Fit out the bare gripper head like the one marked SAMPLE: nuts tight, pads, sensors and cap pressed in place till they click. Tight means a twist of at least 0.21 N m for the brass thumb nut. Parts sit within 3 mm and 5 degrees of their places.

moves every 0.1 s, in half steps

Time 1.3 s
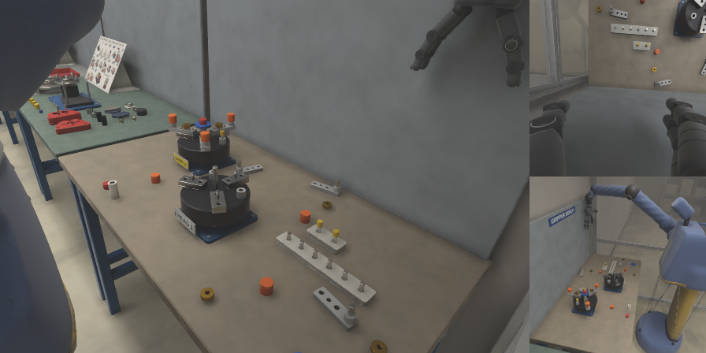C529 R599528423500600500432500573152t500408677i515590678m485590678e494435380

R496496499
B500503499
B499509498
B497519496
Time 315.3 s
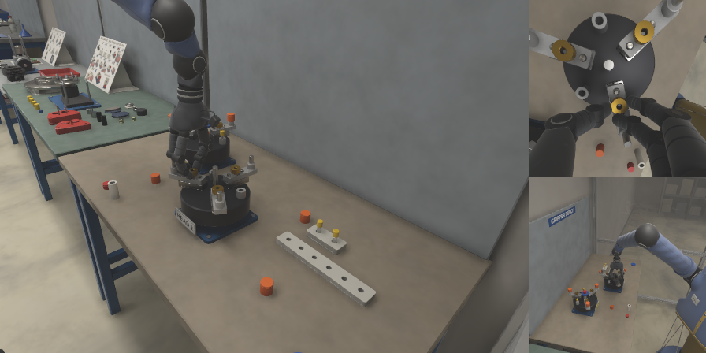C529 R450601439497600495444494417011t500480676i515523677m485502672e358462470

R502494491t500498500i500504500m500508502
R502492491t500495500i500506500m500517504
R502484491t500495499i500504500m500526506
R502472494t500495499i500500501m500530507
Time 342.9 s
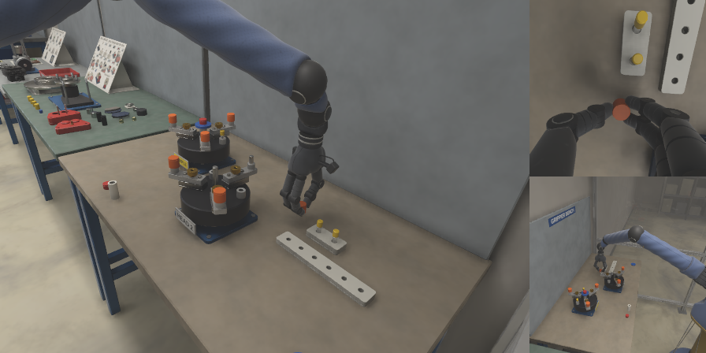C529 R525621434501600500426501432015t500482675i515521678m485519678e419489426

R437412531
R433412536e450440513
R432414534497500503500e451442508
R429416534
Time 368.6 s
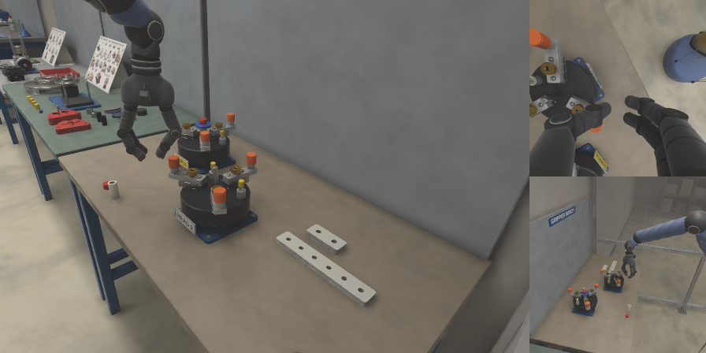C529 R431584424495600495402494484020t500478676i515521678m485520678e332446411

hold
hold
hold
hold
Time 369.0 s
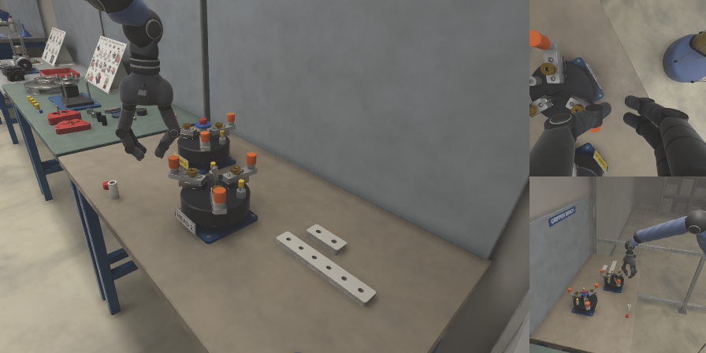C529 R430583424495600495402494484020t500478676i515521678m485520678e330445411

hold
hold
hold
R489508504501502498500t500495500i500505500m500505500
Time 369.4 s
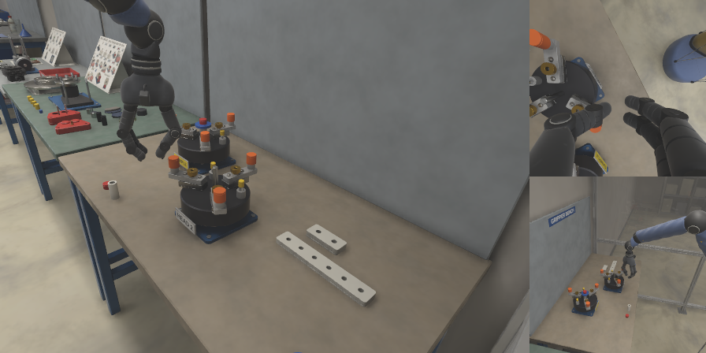C529 R431584424495600495402494484020t500478676i515521678m485520678e331445411

R478522510501504498500t500490500i500510500m500510500
R461534525501508498500
R446540536501512498500
R431544544503514497500
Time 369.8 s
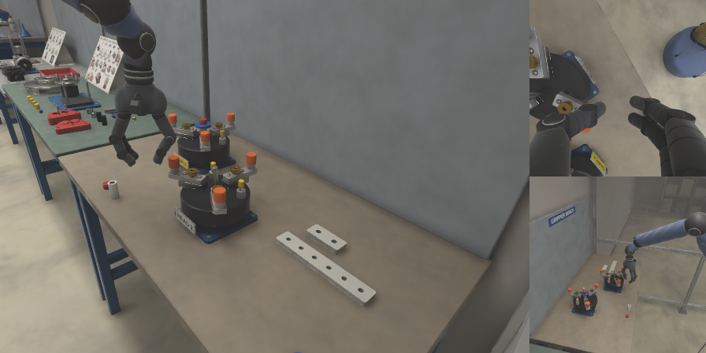C529 R425590428495600496401495488037t500469677i515529678m485529678e327447415

R425544549503516497500
R422544552503516497500e466512529
R423544551503516497500e467512527
R423544551503516497500e466514529
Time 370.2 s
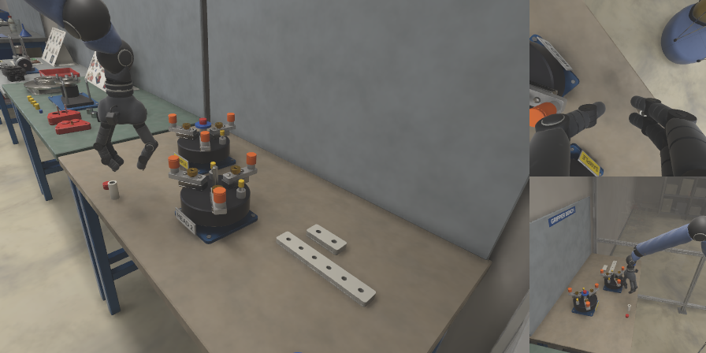C529 R408601440498600498400498501040t500468677i515531678m485530678e317449421

R423544551503516497500e454530548
R429544547503514497500e441552568
R437544541503512497500e440564575
R457536526501508498500e465550551
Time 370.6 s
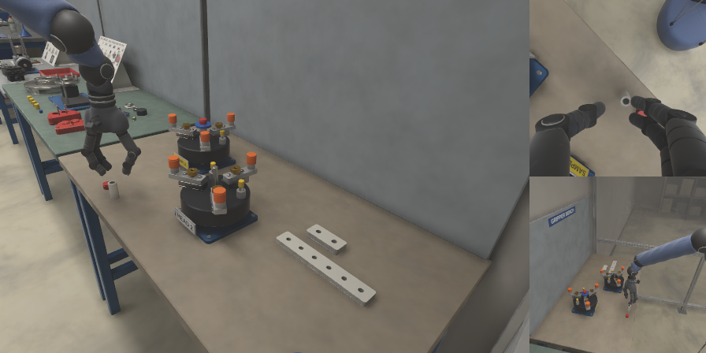C529 R394611450500600499401500511040t500468677i515531678m485530678e304457433

R476526513e492530525
R490512502502502501500e508516509
Re509508505
R497496500
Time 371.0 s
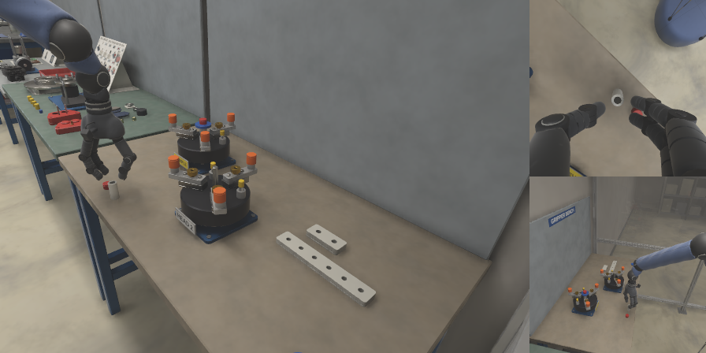C529 R391615452500600499401500514040t500468677i515531678m485530678e302460436

hold
hold
hold
R500496497
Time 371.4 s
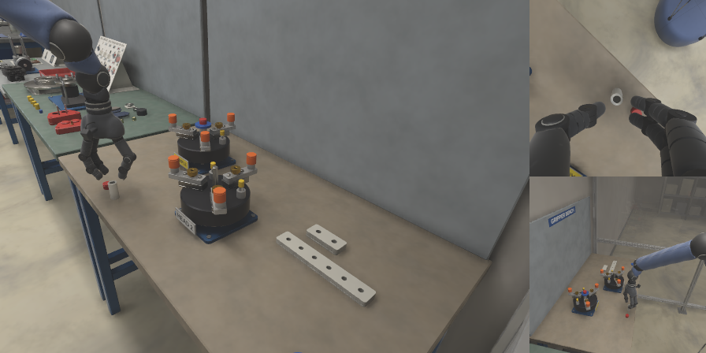C529 R390615452500600500401500513040t500468677i515531678m485530678e302460436

hold
hold
R498496499
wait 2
R500494494500510500500
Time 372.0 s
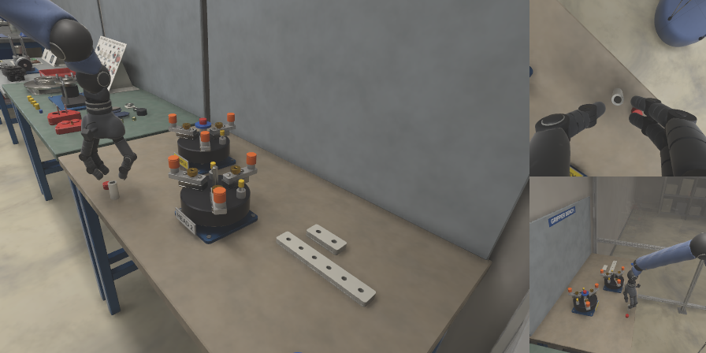C529 R391615452500600500401500514040t500468677i515531678m485530678e302460436

R501492490501520498500
R500494487501524498500e504510508
R499498489500522500500e496526520
R498502493e499526520
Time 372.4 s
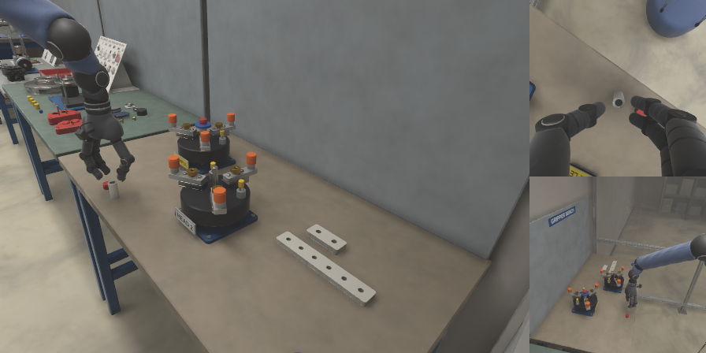C529 R391615450500600500405500530040t500468677i515531678m485530678e301461437

R500500497500504500500
hold
hold
hold
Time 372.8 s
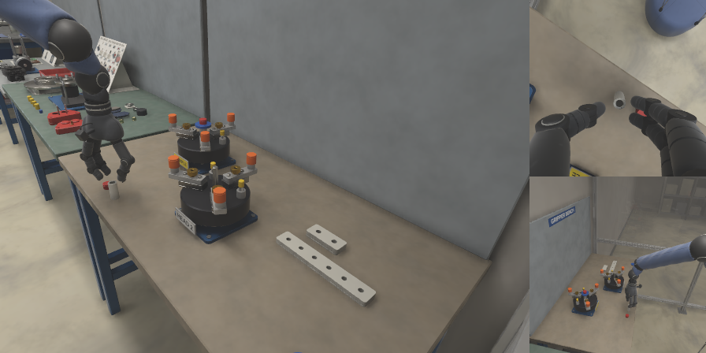C529 R392615450500600500405500530040t500468677i515531678m485530678e301462438

hold
hold
R496498499
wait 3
R498510499t500505500i500494500m500496500
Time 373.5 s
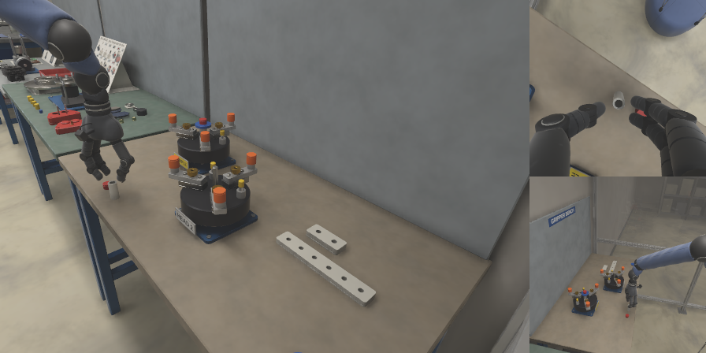C529 R391615450500600500405500530040t500468677i515531678m485530678e300462438

R498524499
R498530499t500505500m500496500
R498524499t500505500i500494500m500496500
R497516497t500505500i500494500m500496500
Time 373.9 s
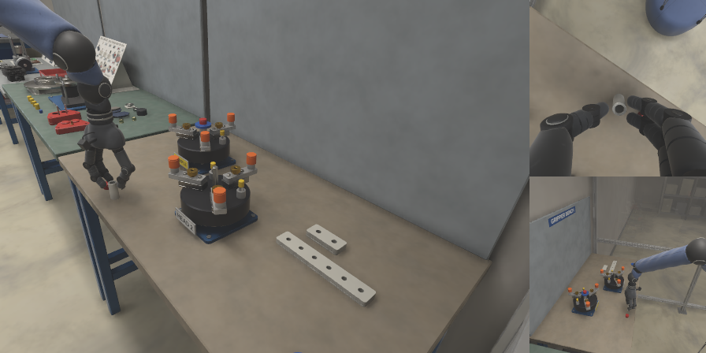C529 R391621450500600500405500530029t500474676i515525678m485526678e302466440

R498510499t500505500m500496500
R498504499t500505500i500494500m500496500
Rt500505500i500494500m500496500
Rt500505500i500494500m500496500
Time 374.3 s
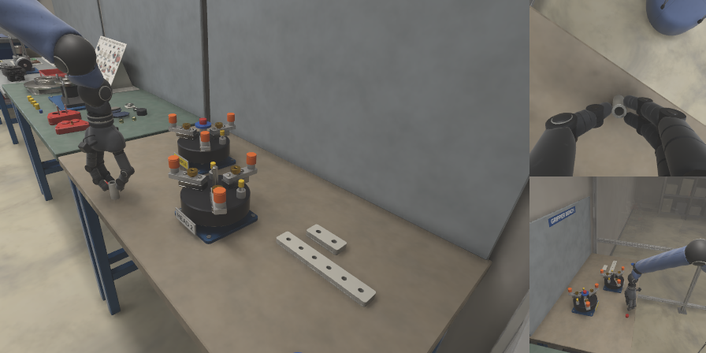C529 R391623450500600500405500530017t500480677i515518679m485521678e303467441

Rt500499500i500499499m500496500
Rt500499500i500500499m500496500
Rm500496500
Rm500496500
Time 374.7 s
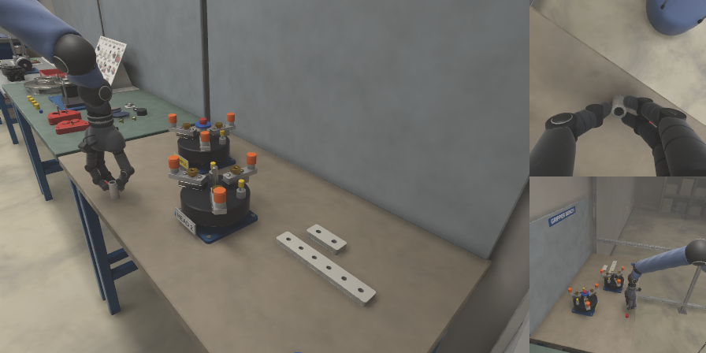C529 R391623450500600500405500530017t500479677i515518678m485517678e303467441

Rm500496501
Rt500503499i500498499m500499500
Rt500506498i500496499m500498499
Rt500509497i500494498m500496497
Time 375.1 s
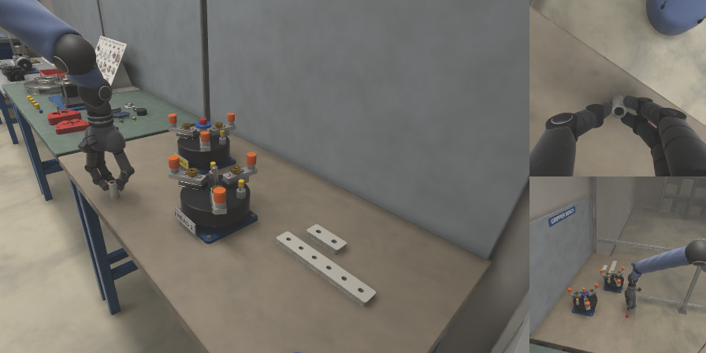C529 R391623450500600500405500530015t500480677i515518678m485516678e303467441

hold
R497494497t500507498m500495498
R500478497i500494498
R503456497t500506498
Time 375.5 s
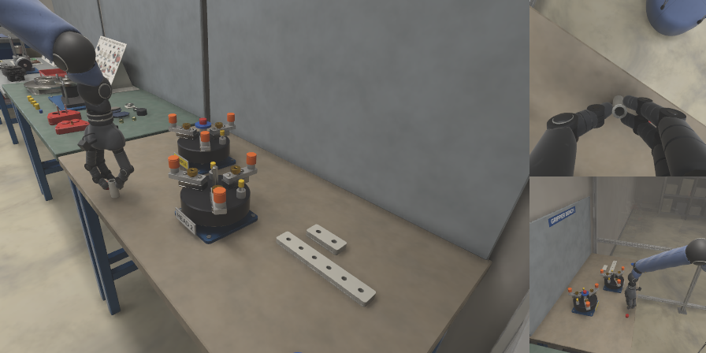C529 R392622450500600500405500530013t500481676i515518678m485516678e302466441

R512428495
R525408492e508456465
R544402488e526456459
R561404483t500507497i500493498m500494498e541464461
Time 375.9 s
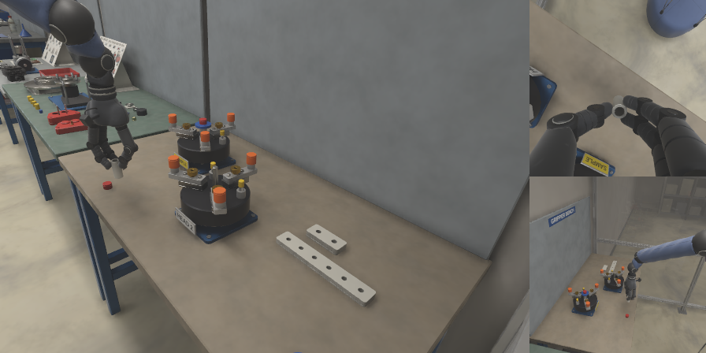C529 R399602448500600500405500530013t500481676i515518678m485516678e302457433

R575412479497500500500t500508497i500492498m500493498e553472461
R583422479t500509496i500492497
R590430477t500509497
R593436476
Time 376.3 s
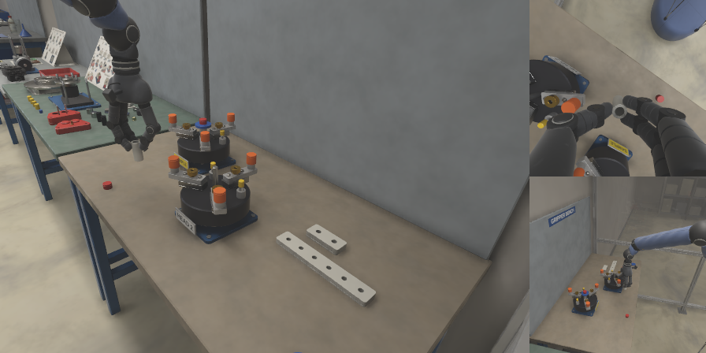C529 R418587444500600499405500530013t500481676i515517678m485515678e313451425

R597442475t500507498i500493498m500494498
R598450473500500500500t500508497
R604458473m500493497
R604466473m500494498
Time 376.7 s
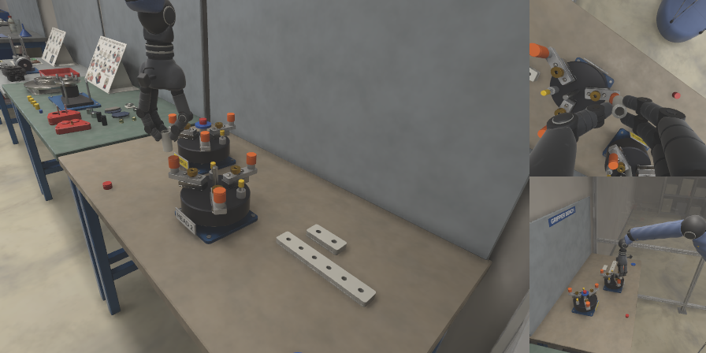C529 R440577439499600499405500530013t500481676i515517678m485515678e330451417

R607474472i500492497m500493497
R607484472500500500500t500509497
R601502473
R586522476
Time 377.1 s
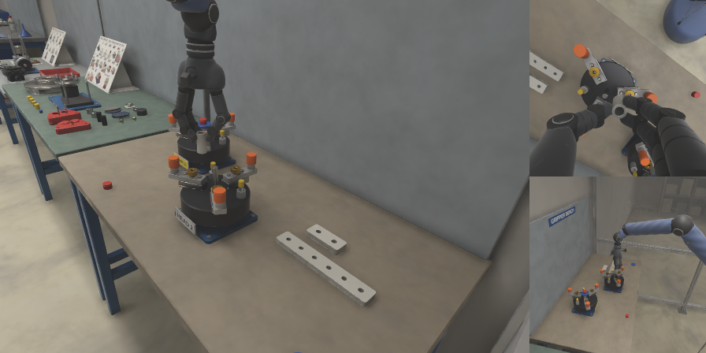C529 R462576433498600498405499530013t500481676i515517678m485515677e351456408

R555532484
R524530494
R503514500
R496502499501500498500t500506498i500495498m500496499
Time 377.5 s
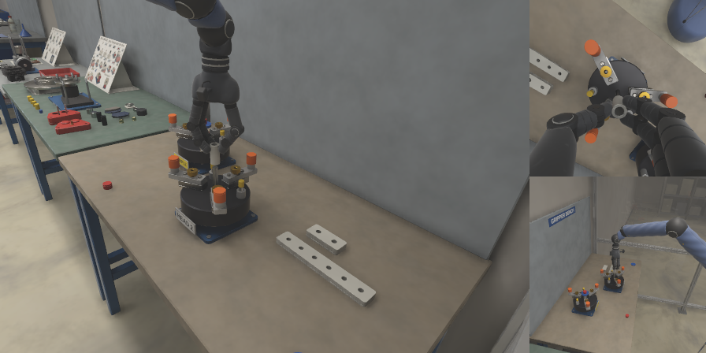C529 R468582432498600498405499530013t500481676i515517678m485515677e359462407

hold
hold
hold
hold
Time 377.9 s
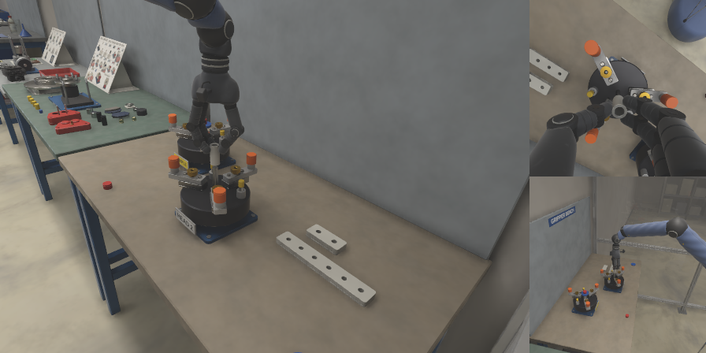C529 R468582432499600499405499530013t500481677i515517678m485515678e359462407

R497510500
R497524500499502502500
R498536499
R500538500502500501500
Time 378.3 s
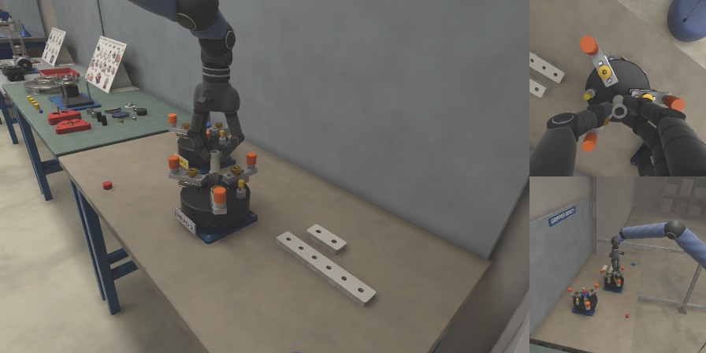C529 R468588432498600498405498531013t500481677i515517678m485515678e361465408

R498538499
R497538497
R496538499
R497536500
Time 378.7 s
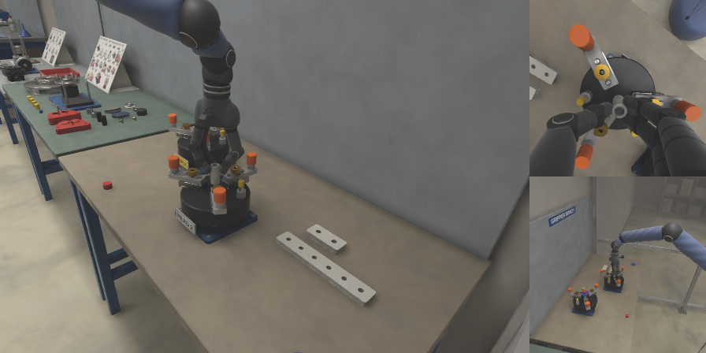C529 R468596432497600499405498531013t500481677i515517678m485515678e363469410

R498532499
R498526499
R497512500t500507498i500492498m500494498
R497502500t500508497i500492497m500493497
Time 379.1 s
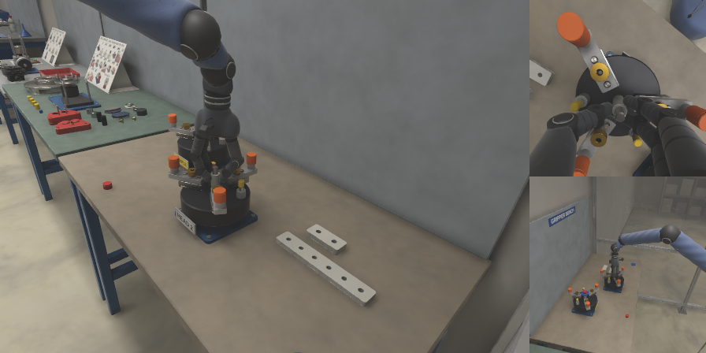C529 R468602432497600499405498531013t500481676i515518678m485515678e364472412

Ri500491497
hold
Rt500506498i500494498m500495498
R497494500t500502499i500498499m500499499
Rt500499500i500501500m500501500
R497494500t500498500i500502500m500502500
Rt500497500i500503500m500503500
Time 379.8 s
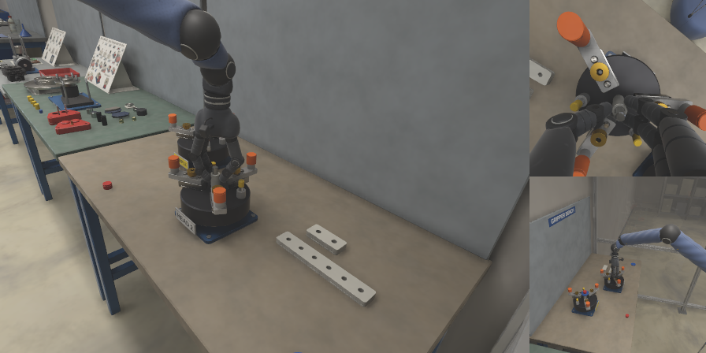C529 R468602432497600499405498531016t500479677i515520678m485516678e364472412

R498492499t500496500i500504500m500504500
R497488497t500495500i500505500m500507500
R497476497t500497500i500503500
R497462497i500501500
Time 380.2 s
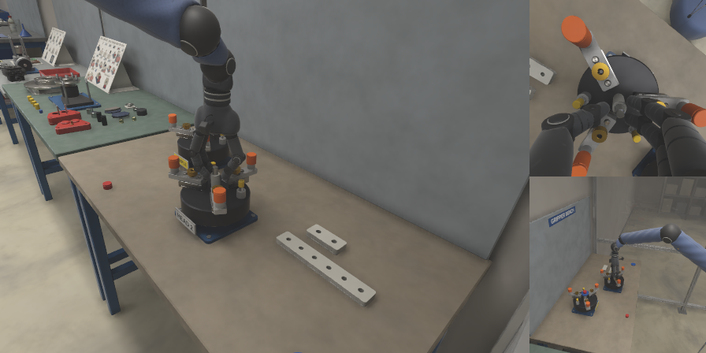C529 R468599433498600499405498531026t500475677i515524678m485522678e363471412

R497446497
R497438497
R497446497
R497458497
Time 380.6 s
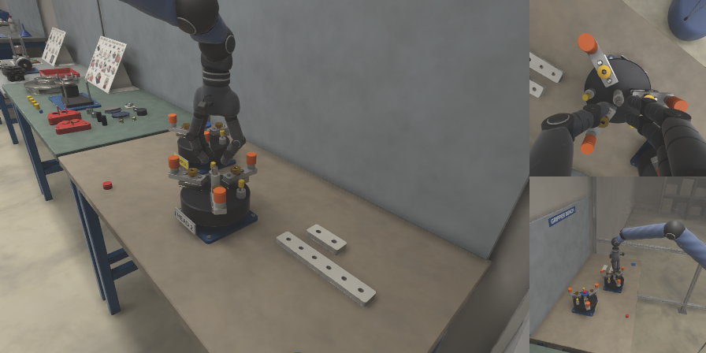C529 R468588432498600499405498531026t500475677i515524678m485523678e361465408

R498476499
hold
hold
hold
R496496499m500501501
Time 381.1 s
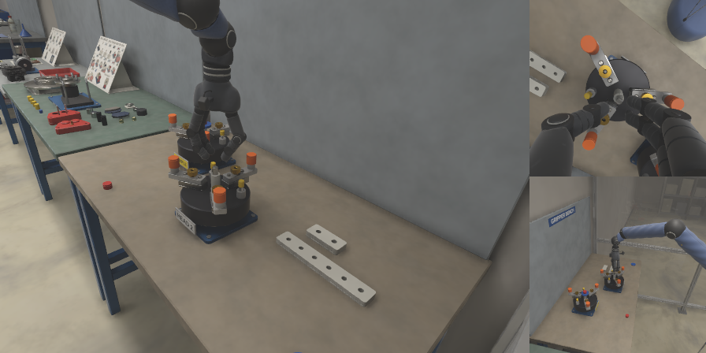C529 R468587432497600499405498531026t500475677i515524678m485523678e361464407

Rt500490504i500509503m500510504
Rt500473507i500531506m500527506
Rt500446503i500547503m500550503
Rt500444497i500557497m500552498
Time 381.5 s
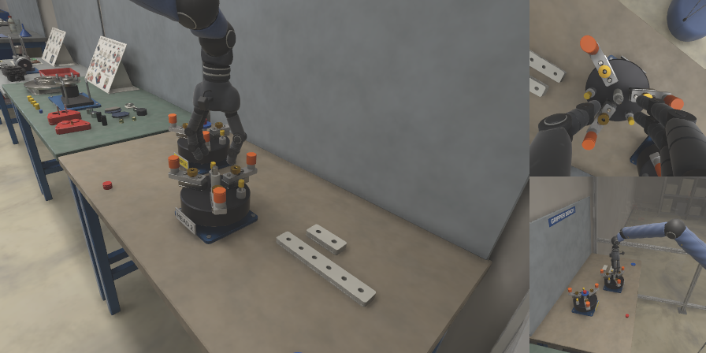C529 R468587432497600499405498531059t500459682i515541683m485539683e361464407

Rt500461494m500538495
Rt500481495i500524495m500524495
Rt500491497
hold
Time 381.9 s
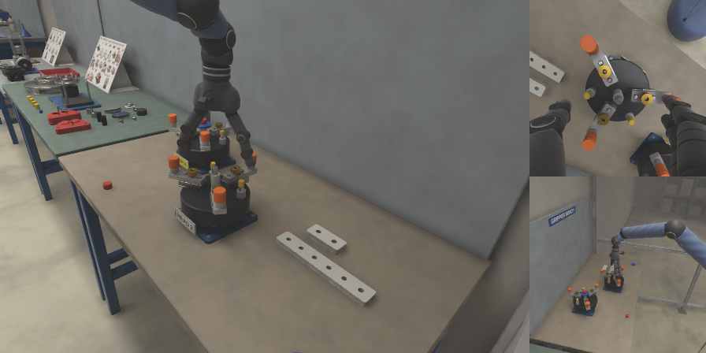C529 R468587432497600499405498531152t500410677i515590679m485589679e361464407

R498496496t500503499i500497499m500497499
R504490483t500513500i500488500m500488500
R512486463t500512500
R526488435t500511499i500489499m500490499
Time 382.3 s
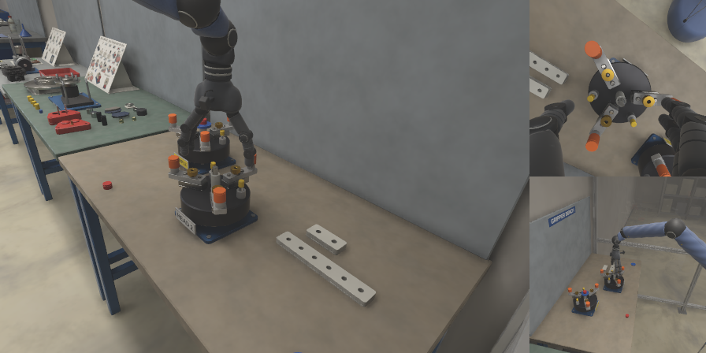C529 R469586430497600499405498531144t500416677i515582679m485582679e362464406

R536494410t500508499i500490499m500490499
R542502397500500497500t500506500i500490500m500489500
R546506392t500505500i500488500m500488500
R545508394t500506500i500488500m500488500
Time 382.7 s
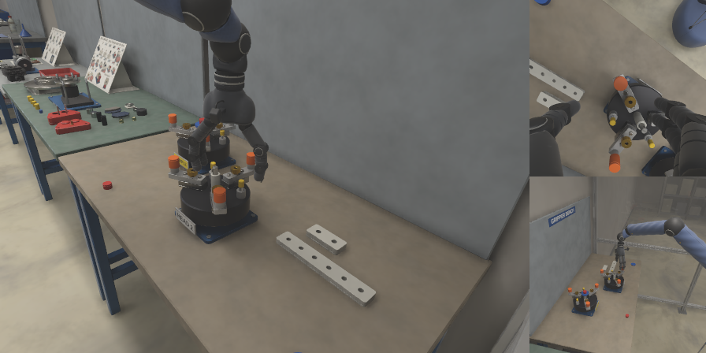C529 R479586409498600499405499530120t500426677i515568678m485568678e369464399

R545512391t500507500i500489500m500488500
R543516393t500508500i500488500m500488500
R543518393t500508500i500488500m500488500
R543520393500500497500t500509500i500488499m500488499
